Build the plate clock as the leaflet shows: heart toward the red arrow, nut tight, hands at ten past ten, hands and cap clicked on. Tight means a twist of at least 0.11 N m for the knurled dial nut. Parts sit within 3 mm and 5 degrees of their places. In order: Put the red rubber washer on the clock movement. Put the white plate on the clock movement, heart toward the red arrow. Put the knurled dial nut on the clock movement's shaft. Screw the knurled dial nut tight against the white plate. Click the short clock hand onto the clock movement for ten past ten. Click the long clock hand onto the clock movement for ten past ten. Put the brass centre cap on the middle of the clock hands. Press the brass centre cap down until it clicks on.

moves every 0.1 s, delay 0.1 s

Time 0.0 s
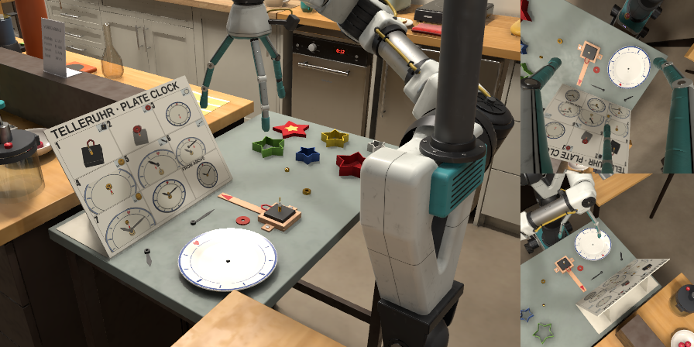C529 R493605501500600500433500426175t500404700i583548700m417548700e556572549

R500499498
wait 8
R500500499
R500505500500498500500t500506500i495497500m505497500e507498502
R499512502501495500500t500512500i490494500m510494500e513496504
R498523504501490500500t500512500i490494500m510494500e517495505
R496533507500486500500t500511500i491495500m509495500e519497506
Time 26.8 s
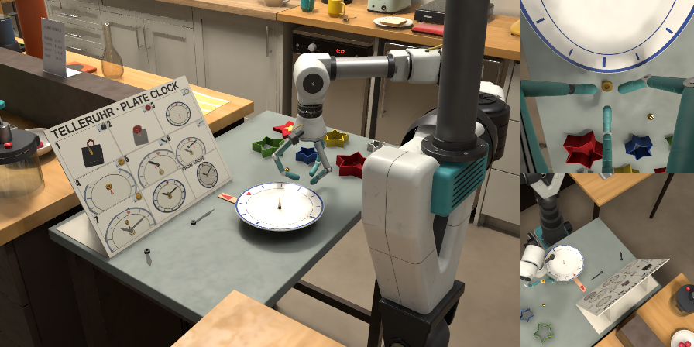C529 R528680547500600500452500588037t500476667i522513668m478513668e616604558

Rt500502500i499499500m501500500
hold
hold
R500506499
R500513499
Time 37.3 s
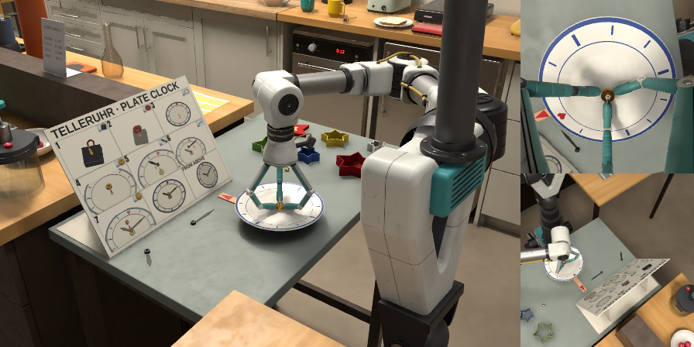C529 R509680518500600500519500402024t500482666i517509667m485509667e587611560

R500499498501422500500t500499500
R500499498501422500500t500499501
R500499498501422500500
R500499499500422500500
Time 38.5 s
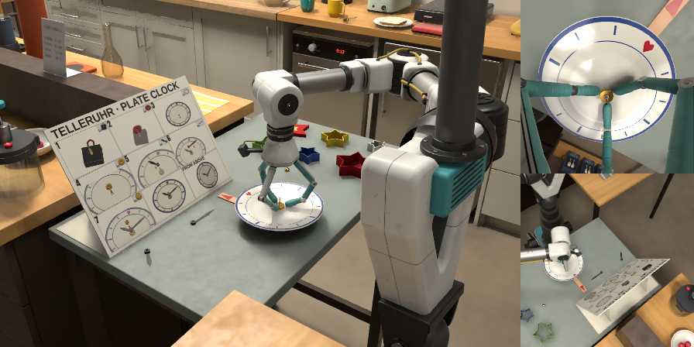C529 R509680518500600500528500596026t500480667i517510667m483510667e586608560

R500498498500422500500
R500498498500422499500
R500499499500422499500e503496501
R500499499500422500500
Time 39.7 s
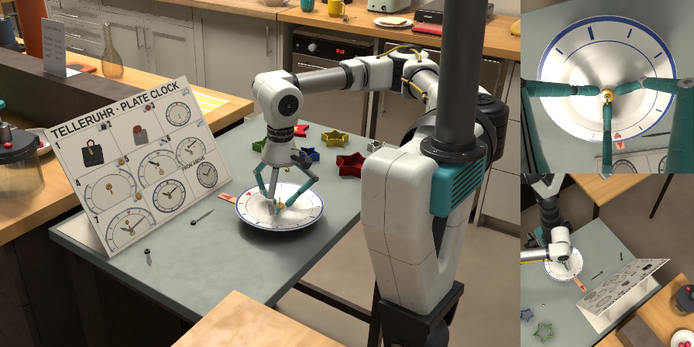C529 R509681517500600500402500479026t500480667i517510667m483510667e586607560

hold
R500499499501508500500t500505500i496498500m504498500
R500499499501520500500
R500499499500540500500t500505500i496498500m504498500e503499500
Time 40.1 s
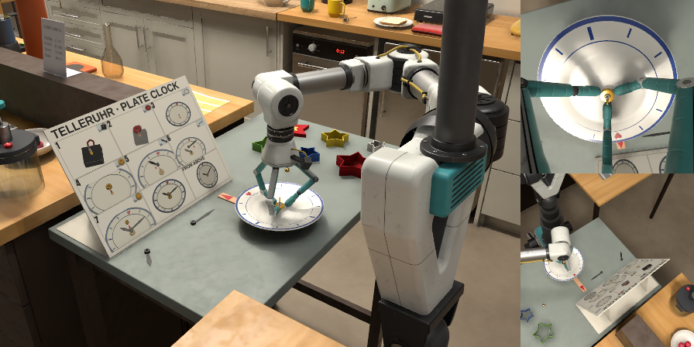C529 R509681518500600500401500486020t500484668i515508667m486508667e586607560

R500499499500557500500t500499500i500501500m504497500
R500499499500569500500t500502499i497499499m502498499
R500499499500575500500t500506496i493497496m505496496
R500499498500577500500t500509495i490494494m507495495e503502500
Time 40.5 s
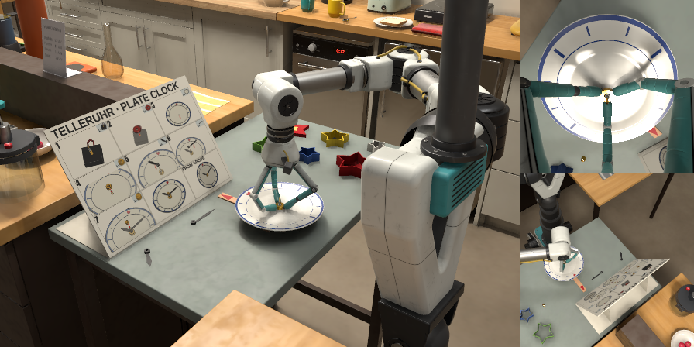C529 R509681518500600500410500544018t500484668i514508668m488507667e586607560

R500499498500577501500t500509495m507495495
R500498498500577500500t500508496
R500498499500577500500
R499498499500577500500i491494495e502502500
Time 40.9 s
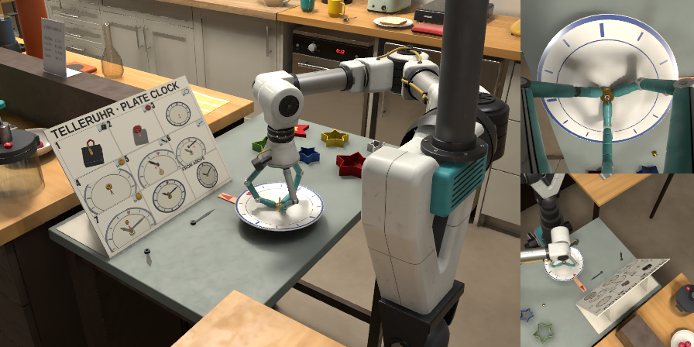C529 R509681518500600500477500597016t500485667i513508667m488507666e587608560

R499498499500577500500
R499498499501577500500
R499499499500578500500
R499499499500578500500e503502500
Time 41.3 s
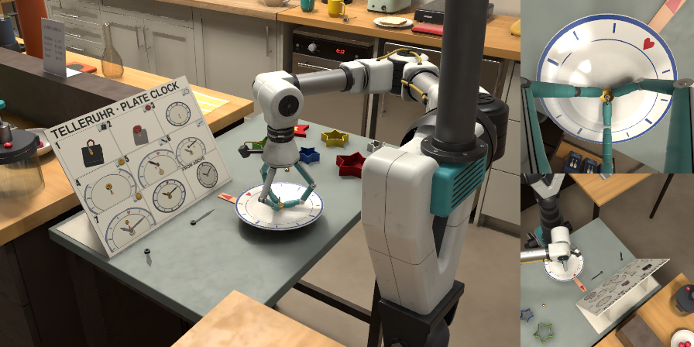C529 R509681517500600500568500573016t500485667i513508667m488507666e586609560

R500499500500578500500
R500498500501577500500
R500498500501577500500
R500498500500577500500i492493495m508496496
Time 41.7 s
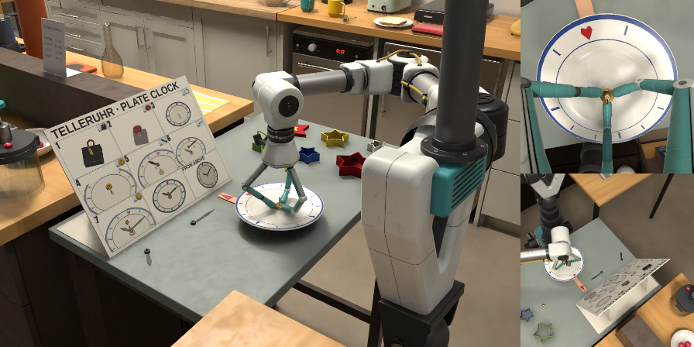C529 R509681517500600500600500505016t500485667i513508667m488507666e587610560

R500498500500577500500e503502500
R500498500500577500500
R500499500500577500500
R500499500500578500500
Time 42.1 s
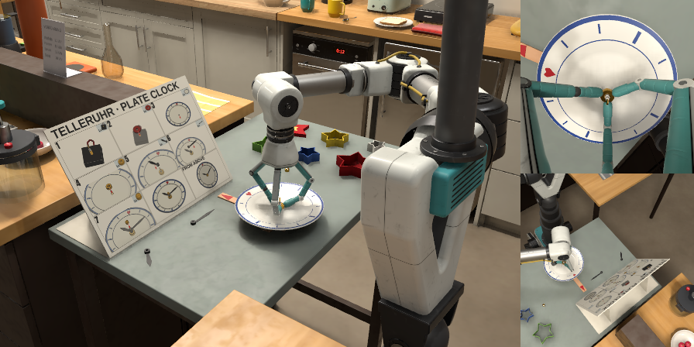C529 R509681517500600500560500420016t500486667i513508667m489508666e586611560

R501499500500578500500e504502500
R501498500500578500500
R501498500500577500500
R501498500500577500500
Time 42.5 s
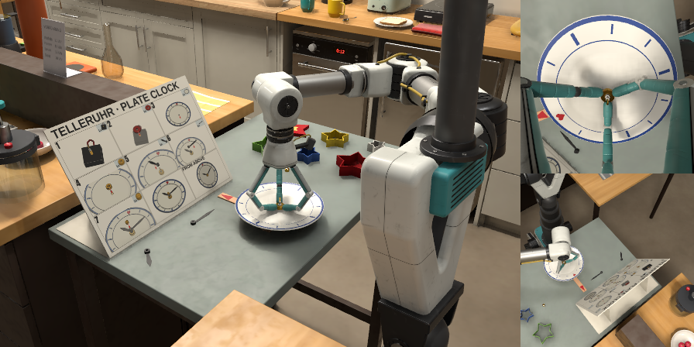C529 R509681517500600500476500403016t500486667i513508667m489508667e586612560

R501498499500573500500i492492494m507494496
R501498499500553500500e503501500
hold
R501498499
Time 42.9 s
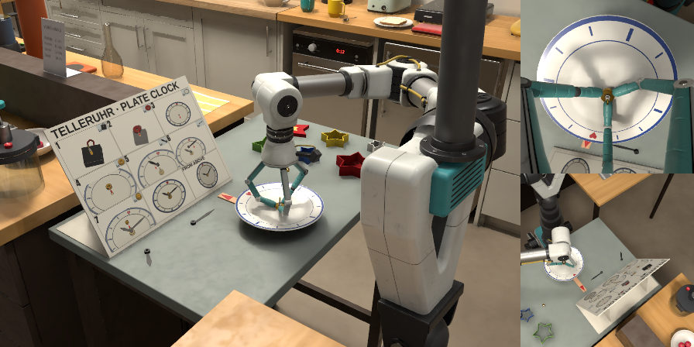C529 R509681518500600500421500438016t500486667i514508667m489508667e586613560

hold
R501498499500501500500
hold
hold
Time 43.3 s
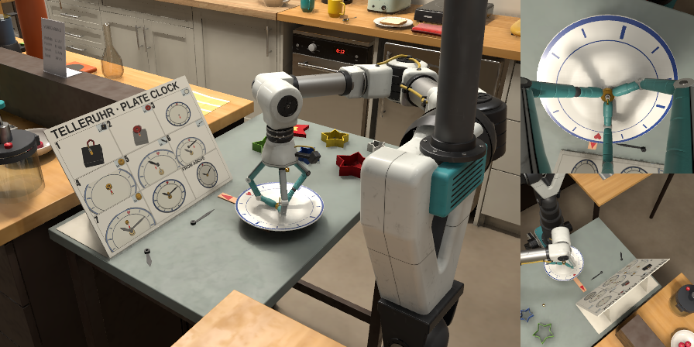C529 R509681518500600500419500441016t500486667i514508667m489508667e587613560

hold
R501497499501491500500t500503498i495496497m503497498
R501497499501479500500t500501500i499500500m501500500
R501497498500459500500t500499500i501500500m499501500
R501497498500442500500t500498500i502500500m499501500
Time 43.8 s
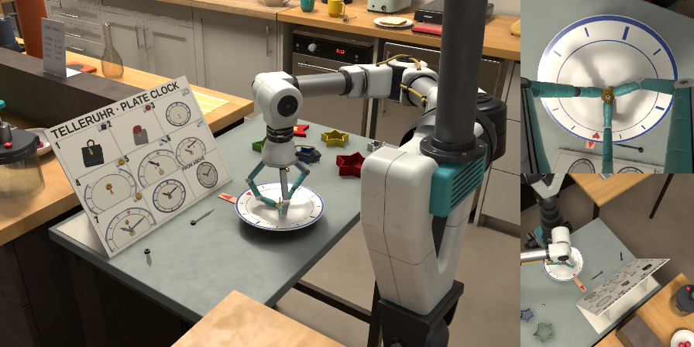C529 R509681518500600500428500431018t500485667i514509668m488508667e586613560

R500498499500430500500t500497499i502500499m499501499
R500498499500424500500t500497500i502501500m499501499e503495501
R500499498500422500500m498501499
R500499498500422500500
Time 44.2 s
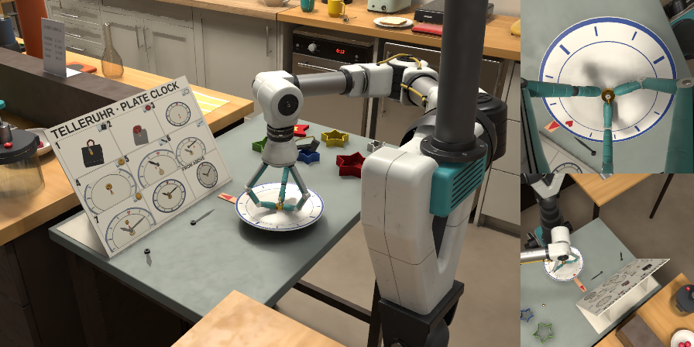C529 R509680518500600500497500400023t500482667i517510667m486509667e587611560

R500499498500422500500
R500499499501422500500t500499500m498500501e504496501
R500499499501422500500
R500498499500422500500
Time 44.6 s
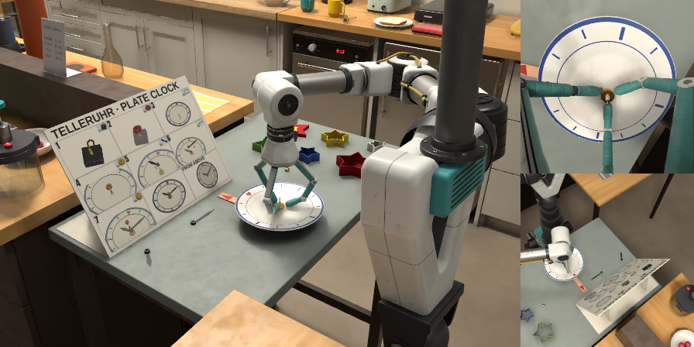C529 R509680518500600500576500435026t500481667i517510668m484510667e586610560

R500498498500422500500
R500498499500422500500t500500501
R500499499500422500500e502496500
R500499499500422500500
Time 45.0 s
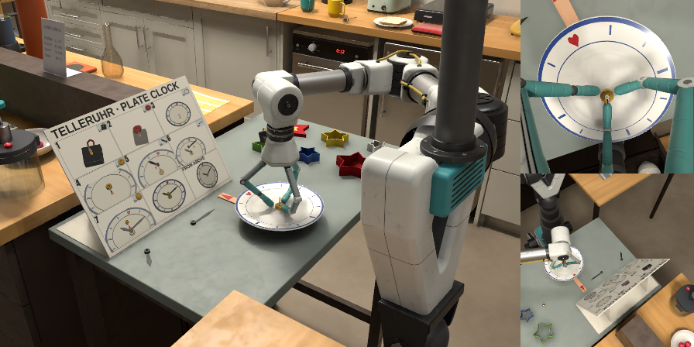C529 R509680518500600500598500518026t500480667i517510668m483510667e586610560

R500499499500422500500
R500499498500422500500
R500499498500423500500e504496501
R500499498500423500500
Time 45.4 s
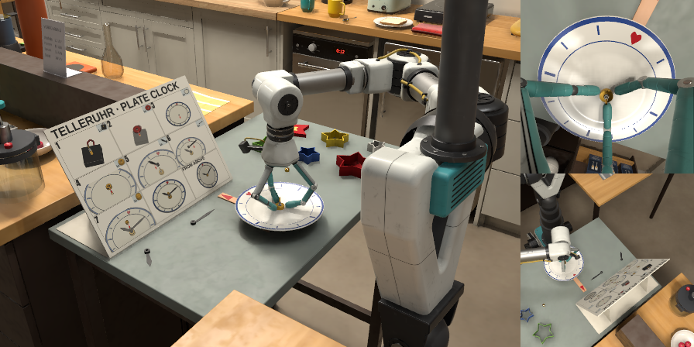C529 R509680518500600500548500587026t500480668i517510668m483510667e586609560

R500498499500422500500
R500498499500422500500
R500498499500422500500
R500499499500422500500e503497500
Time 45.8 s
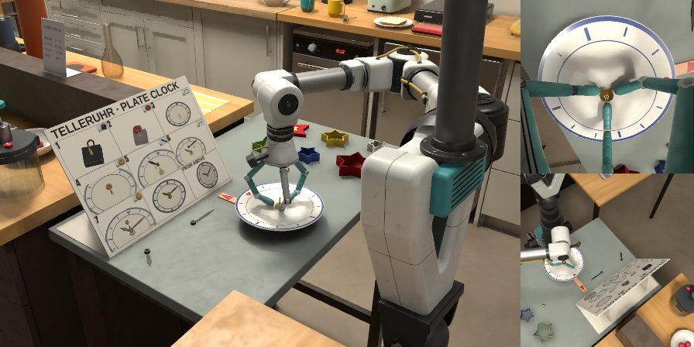C529 R509680518500600500463500593026t500480668i517510668m483510667e586608560

R500499498500422500500
R500499499501423500500
R500500498501425500500
R500501499500432500500
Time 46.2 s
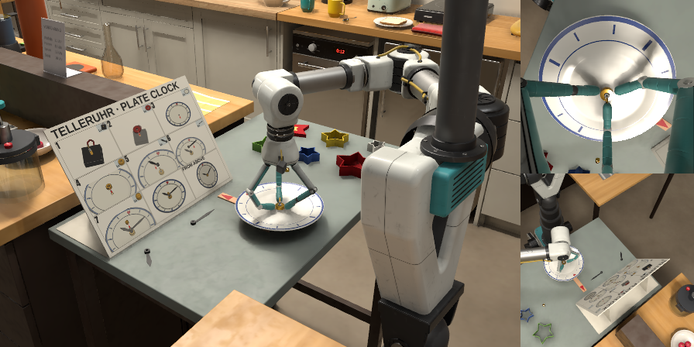C529 R509680518500600500405500531026t500480668i517510668m483510667e587607560

R500501498500452499500
R500500499500474500500
hold
hold
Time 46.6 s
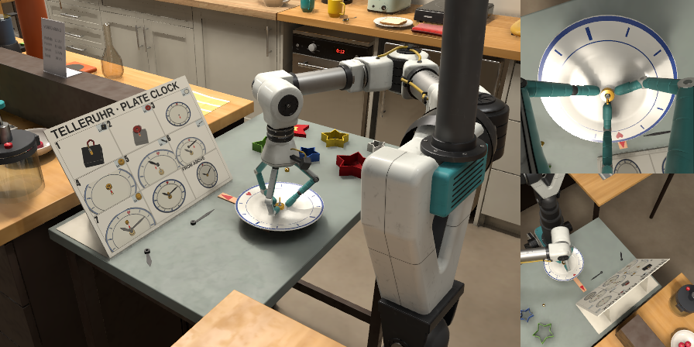C529 R509681518500600500402500479026t500480668i517510668m483510667e587607560

hold
hold
R500499498500509500500t500505500i495498500m504498500
R501499498500520500500e502498500
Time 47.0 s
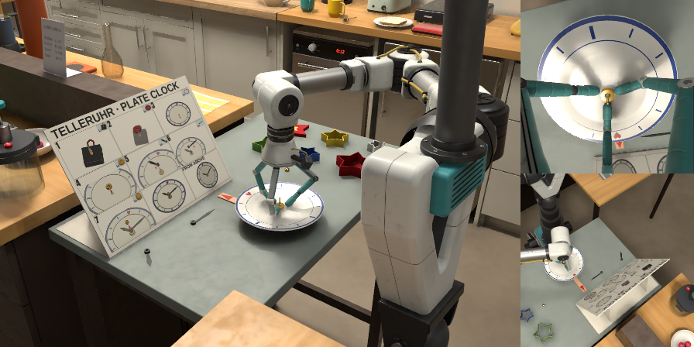C529 R509681518500600500402500480024t500482668i516509668m484509667e587607560

R500499498500540500500t500505500i495497500m504497500
R500499499500557500500t500500499i500500499m504497500
R500499499500570500500t500502498i498499498m501499499
R500499498500575500500t500506496i494497496m504498497
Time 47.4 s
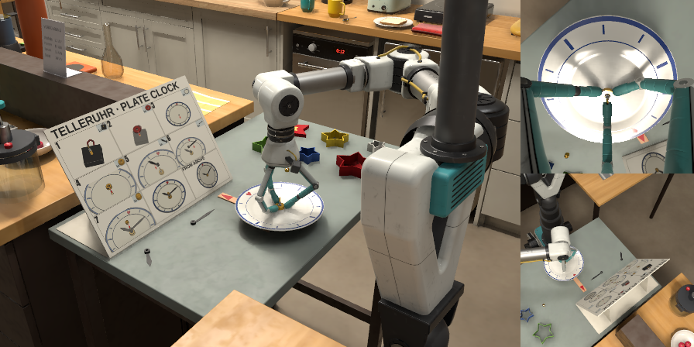C529 R509681518500600500406500535018t500484668i514508668m488507668e587607560

R500499498500577500500t500509495i490494495m507496495e502501500
R500499498500577500500t500509495i490494495m508495495
R500499499500577500500t500508496
R500499499500577500500
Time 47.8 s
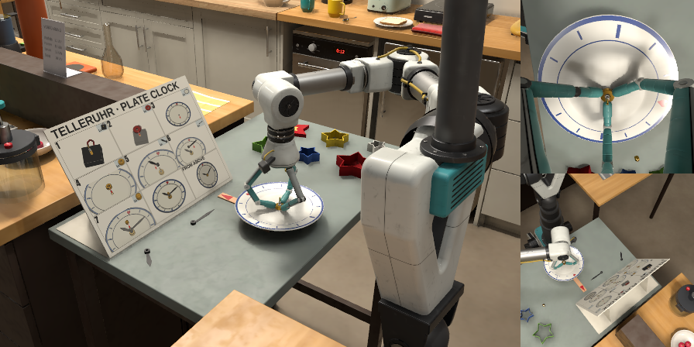C529 R509681517500600500466500594016t500486666i513508667m488507666e586608560

R499499499500577500500
R499499499500577500500e503501500
R499499499500577500500
R500498499500577500500
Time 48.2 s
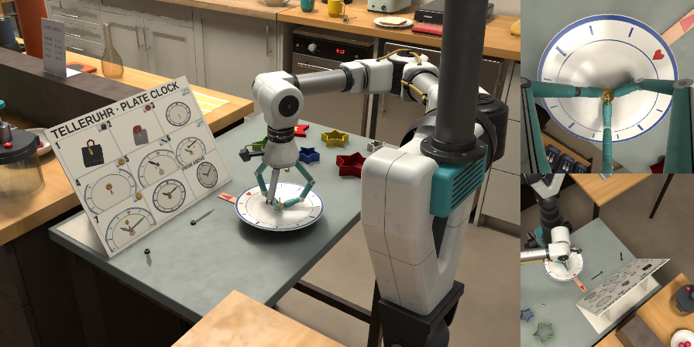C529 R509681517500600500541500591016t500486667i513508667m488507666e586609560

R500499499500577500500
R500499500500578500500
R500499500500578500500e501502499
R500499500500578500500
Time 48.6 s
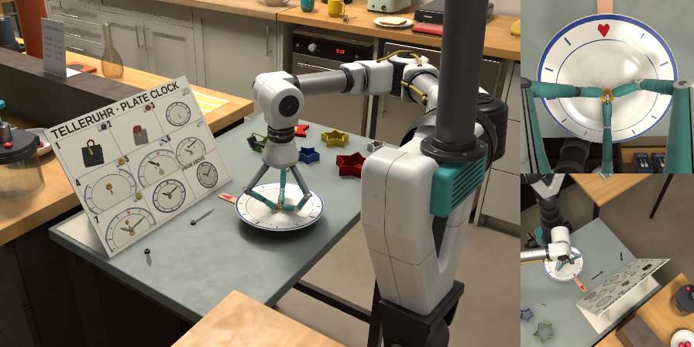C529 R509681517500600500596500527016t500486667i513508667m488507667e587610560

R500499500500577500500
R500499500500577500500
R500499499500577500500
R500499499500577500500e503502500
